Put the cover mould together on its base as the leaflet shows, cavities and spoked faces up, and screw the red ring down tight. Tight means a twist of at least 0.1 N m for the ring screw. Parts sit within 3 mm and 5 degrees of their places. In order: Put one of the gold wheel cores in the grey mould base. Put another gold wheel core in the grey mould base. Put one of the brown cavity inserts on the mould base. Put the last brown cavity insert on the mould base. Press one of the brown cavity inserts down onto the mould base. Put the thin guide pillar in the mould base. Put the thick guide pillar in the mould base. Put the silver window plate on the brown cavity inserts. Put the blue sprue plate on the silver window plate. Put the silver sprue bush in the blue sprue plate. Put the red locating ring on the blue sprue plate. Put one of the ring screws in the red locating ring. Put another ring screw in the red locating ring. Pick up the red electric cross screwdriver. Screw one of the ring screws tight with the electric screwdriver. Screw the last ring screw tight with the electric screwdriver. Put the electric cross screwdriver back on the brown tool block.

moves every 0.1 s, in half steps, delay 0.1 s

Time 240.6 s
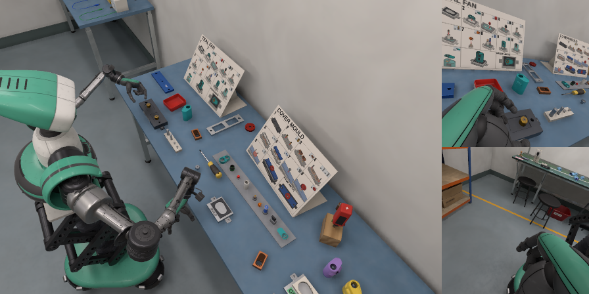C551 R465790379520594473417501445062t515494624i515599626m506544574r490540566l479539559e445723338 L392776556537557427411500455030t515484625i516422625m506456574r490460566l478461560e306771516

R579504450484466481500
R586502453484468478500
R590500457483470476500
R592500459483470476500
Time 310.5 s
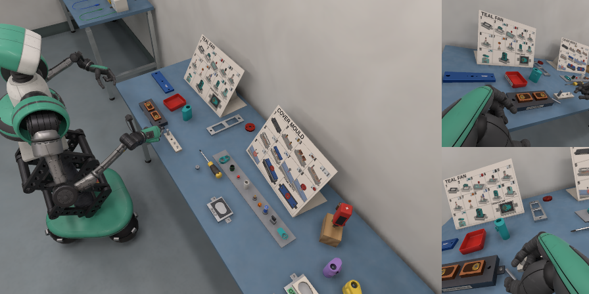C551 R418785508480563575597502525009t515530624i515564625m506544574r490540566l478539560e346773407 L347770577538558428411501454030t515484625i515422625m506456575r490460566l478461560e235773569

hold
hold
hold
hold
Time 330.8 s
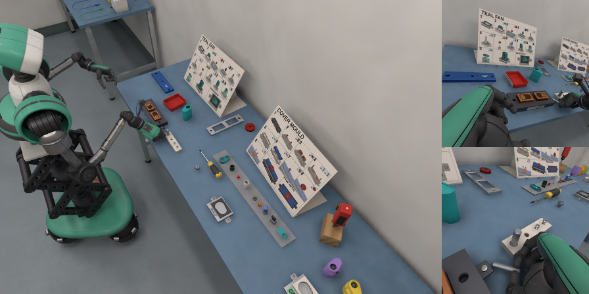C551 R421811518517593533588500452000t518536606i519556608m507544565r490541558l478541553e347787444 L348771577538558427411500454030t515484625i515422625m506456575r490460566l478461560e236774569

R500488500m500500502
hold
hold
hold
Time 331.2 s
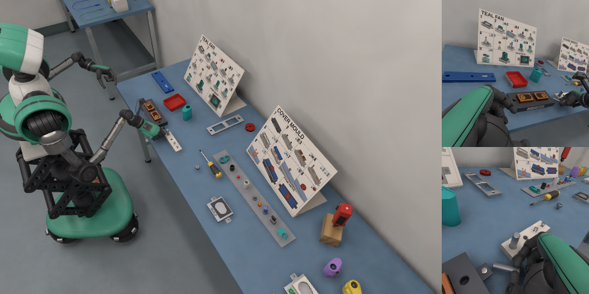C551 R421808518518593533588500452000t518536606i519556608m507544567r490541560l478540555e347787445 L348771577538558427411500454030t515484625i515422625m506456575r490460566l478461560e236773570

R500490500
R500478500500498500500
R498466502500494500500
R495462507500488500500
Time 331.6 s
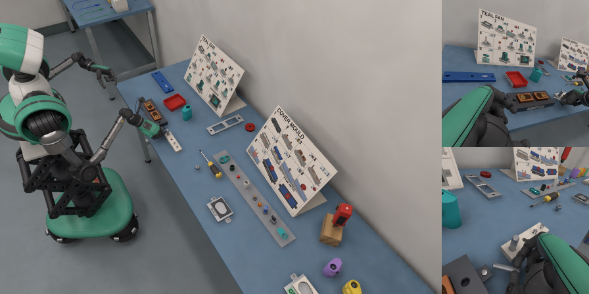C551 R421805518517593533589500453000t518536606i519556608m507544568r490541560l478540555e348787445 L348771577538558427411500454030t515484625i515422625m506456575r490460566l478461560e236773570

R493462511500484500500
R495466511500480500500
R497476512500478500500
R501484512500478500500
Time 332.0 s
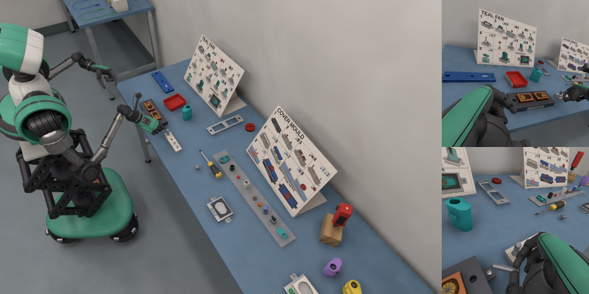C551 R420798521512593535594501465000t518536606i519556608m507544568r490541560l478540555e351786445 L348771577538558427411500454030t515484625i515422625m506456575r490460566l478461560e236773570

R503490512500478500500e519492486
R505492512500478498500
R507494511500476498500
R507496511500476500500
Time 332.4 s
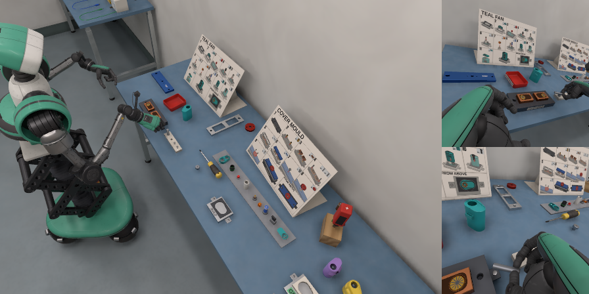C551 R420797523507593536598500480000t518536606i519556608m507544568r490541560l478540555e354785442 L348771577538558427411500454030t515484625i515422625m506456575r490460566l478461560e236773569

R509496511500478500500
R507498511502478500500
R507498511502478500500
R507498511500478500500
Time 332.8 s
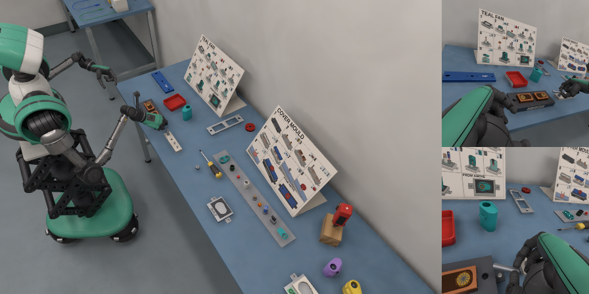C551 R422796525502593537600500494000t518536606i519556608m507544568r490541560l478540555e356784441 L348771577538558427411500454030t515484625i515422625m506456575r490460566l478461560e236773569

R509498511500478500500
R509498511500478500500
R507498511500478500500
R507498511500478498500
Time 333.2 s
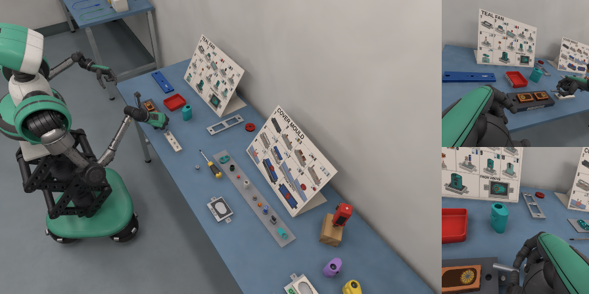C551 R423796528496593537600501510000t518536606i519556608m507544568r490541560l478540555e360782439 L348771577538558427411500454030t515484625i515422625m506456575r490460566l478461560e236773569

R509500511500478498500
R509500511502476500500
R507500511502476500500
R507500509500478500500
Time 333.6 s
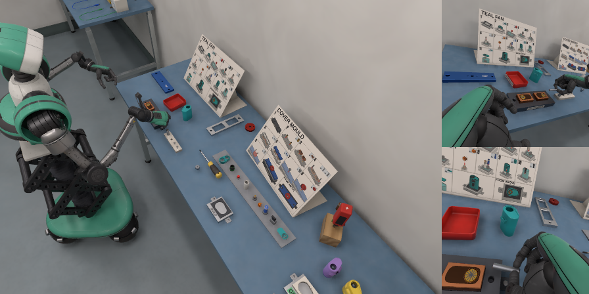C551 R425796530490593536597501526000t518536606i519556608m507544568r490541560l478540555e363780438 L348771577538558427411500454030t515484625i515422625m506456575r490460566l478461560e236773569

R507502509500478500500
R507502511500478500500
R507502511500478500500
R507504509500478500500
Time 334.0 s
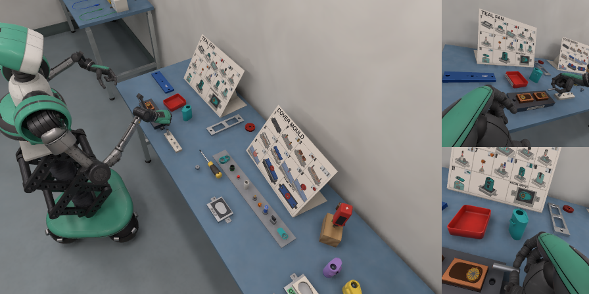C551 R426797532484593534591501542000t518536606i519556608m507544568r490541560l478540555e368778438 L348771577538558427411500454030t515484625i515422625m506456575r490460566l478461560e236773569

R507502509500478498500
R507504509500480500500
R507502509500482500500
R507504507502482500500
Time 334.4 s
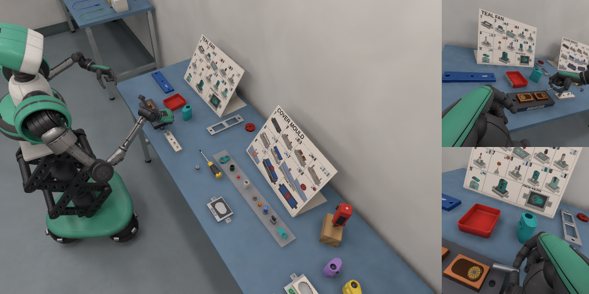C551 R428798534479593531584501554000t518536606i519556608m507544568r490541560l478540555e372776439 L348771577538558427411500454030t515484625i515422625m506456575r490460566l478461560e236773569

R505502508502484498500
R503504506500488500500
R502506504500492500500
R502508504500494500500
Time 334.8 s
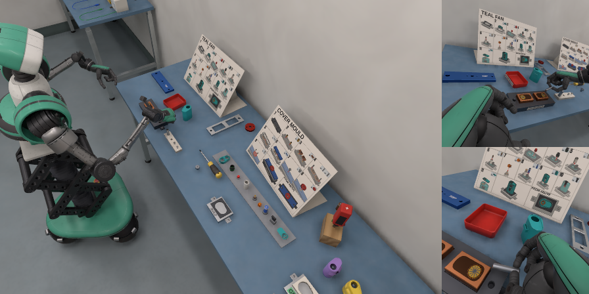C551 R428798535476593529579500562000t518536606i519556608m507544568r490541560l478540555e373775439 L348771577538558427411500454030t515484625i515422625m506456575r490460566l478461560e236773569

hold
hold
hold
R500502500502500502500
R500504500505500506500
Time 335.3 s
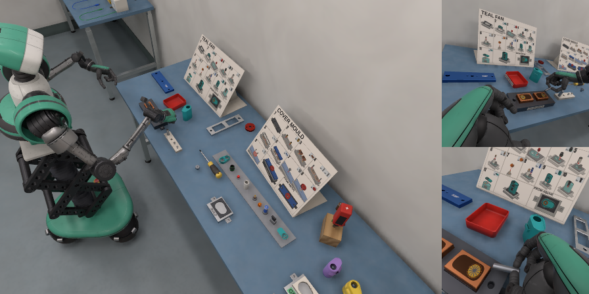C551 R429799536476593529578500563000t518536606i519556608m507544568r490541560l478540555e374775440 L348771577538558427411500454030t515484625i515422625m506456575r490460566l478461560e236773569

R500506500505502506500
R502506500505502506500
R502504500507502505500
R500504500507502505500
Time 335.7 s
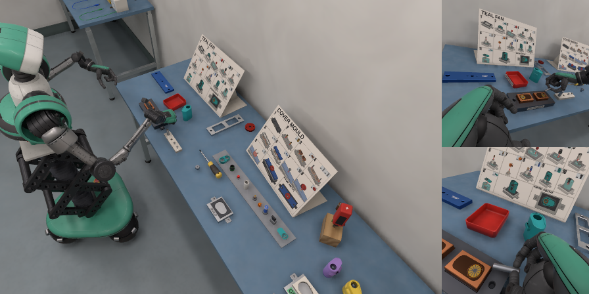C551 R429800536473591532578501562000t518536606i519556608m507544568r490541560l478540555e373775440 L348771577538558427411500454030t515484625i515422625m506456575r490460566l478461560e236773569

R500506500507502505500
R500506500505502508500
R500506500505502508500
R500506502507502505500
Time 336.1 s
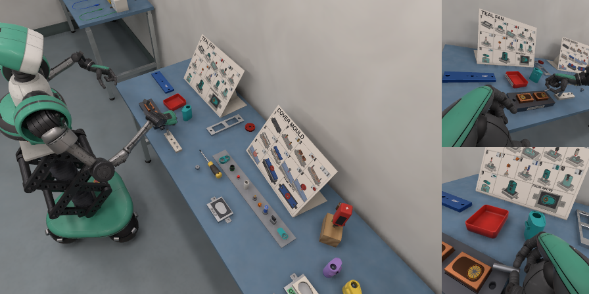C551 R429801536470588536579502561000t518536606i519556608m507544568r490541560l478540555e372776439 L348771577538558427411500454030t515484625i515422625m506456575r490460566l478461560e236773569

R500510502506502503500
R502510500504500504500
R502508498
hold
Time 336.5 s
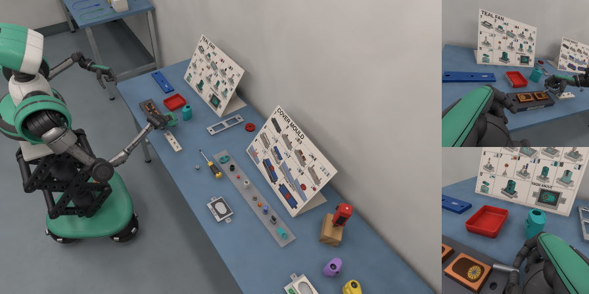C551 R429803536468586540580502561000t518536606i519556608m507544568r490541560l478540555e371776439 L348771577538558427411500454030t515484625i515422625m506456575r490460566l478461560e236773569

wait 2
R500500500
R500502500
R500504500
R498504500
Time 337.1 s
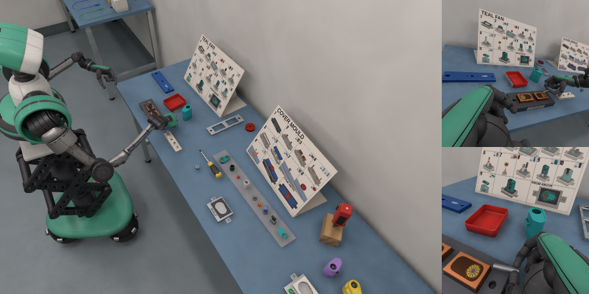C551 R429804536467586540579502561000t518536606i519556608m507544568r490541560l478540555e371776439 L348771577538558427411500454030t515484625i515422625m506456575r490460566l478461560e236773569

hold
hold
R500500500
Ri500498500
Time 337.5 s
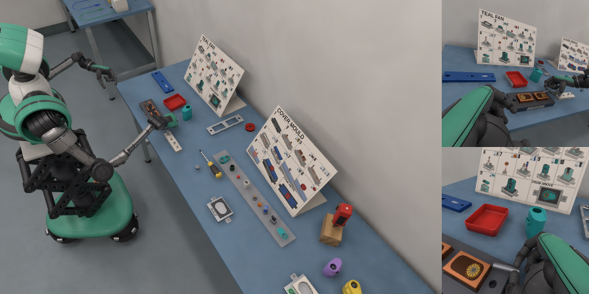C551 R429804536467586540579502561000t518536606i519556608m507544568r490541560l478540555e371777439 L348771577538558427411500454030t515484625i515422625m506456575r490460566l478461560e236773569

Rt500501500i500499500
R500500500t500499500i500501500
Rt500498500i500502499
Rt500497500i500503499
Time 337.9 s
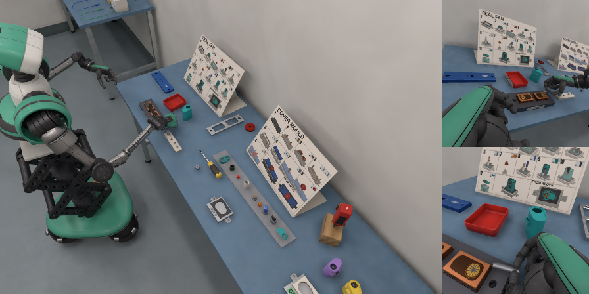C551 R429805536467586540579502561000t518535606i519556608m507544568r490541560l478540555e371777439 L348771577538558427411500454030t515484625i515422625m506456575r490460566l478461560e236773569

Rt500497500i500503500
Rt500496500i499506500m500500503r500500502l500500502
Rt500498500m500500505r500498503
Ri499503500r500499504
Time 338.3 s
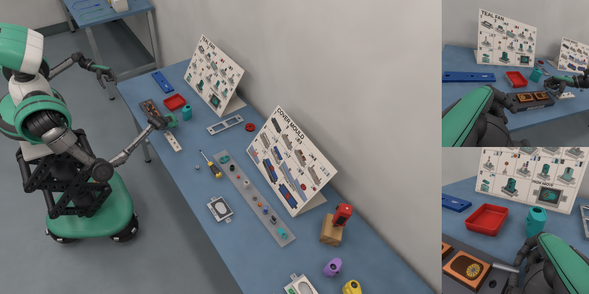C551 R429805536467586540579502561006t518531606i518561608m507544569r490541561l478540556e371777439 L348771577538558427411500454030t515484625i515422625m506456575r490460566l478461560e236773569

Rm500500503r500499503l500500502
hold
Rm500500502r500500502
Rl501500501
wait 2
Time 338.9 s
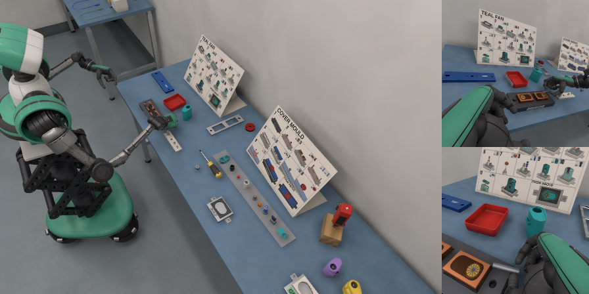C551 R429805536467586540579502561007t518531606i518563608m507544574r490540566l479540559e371777439 L348771577538558427411500454030t515484625i515422625m506456575r490460566l478461560e236773569

R500500500l500499501
R502502500502500502500
R502504500504500502500
R502506500504500502500
R500506500504500502500
R500504500504498502500
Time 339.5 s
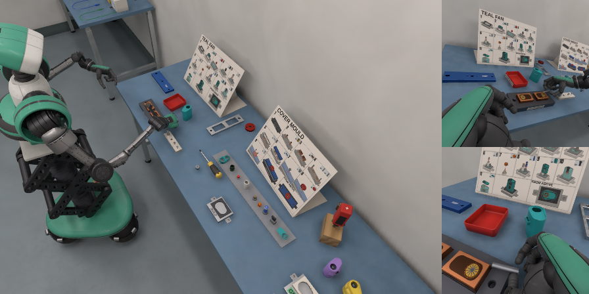C551 R429806536466584542579501561007t518531606i518563608m507544574r490540566l478539559e370777439 L348771577538558427411500454030t515484625i515422625m506456575r490460566l478461560e236773569

R500504498504498500500
R502502498504498500500
hold
R502500500
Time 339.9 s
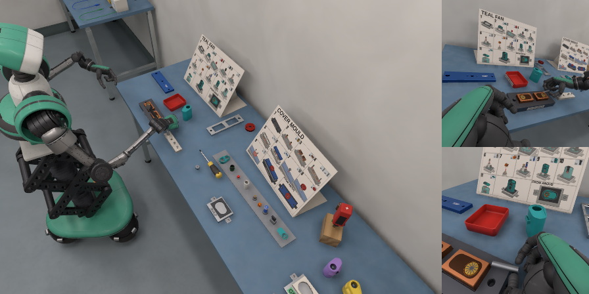C551 R429806536466583544579500562007t518531606i518563608m507544574r490540566l478539559e370777439 L348771577538558427411500454030t515484625i515422625m506456575r490460566l478461560e236773569

hold
Rt500505500i501495500
hold
Ri501495500
Ri501495500
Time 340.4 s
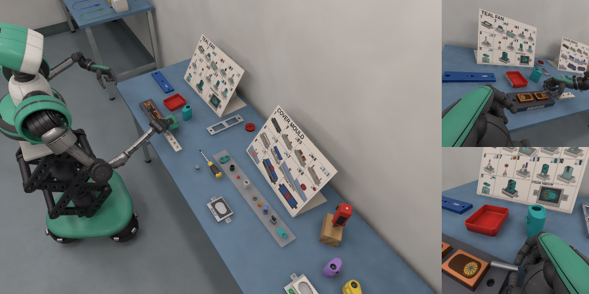C551 R429806536466583544579500562001t518535606i519559608m507544574r490540566l478539559e370777439 L348771577538558427411500454030t515484625i515422625m506456575r490460566l478461560e236773569

Ri500495500
Rt500498499i500499499m500500499
Rt500502498i500498498m500500497r500500498l501501498
Rt501504497i501497497r500500497
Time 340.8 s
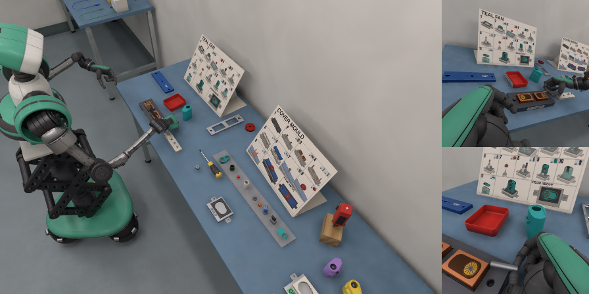C551 R429806536466583544579500562001t518534607i519556608m507544574r490540566l478539559e370777439 L348771577538558427411500454030t515484625i515422625m506456575r490460566l478461560e236773569

Rm500500497l501500497
Rt501505498i501495498m500500497r500500497l500500498
Rt500504499m500500497r500500497l500500498
Rm500500497r500500497l500500498
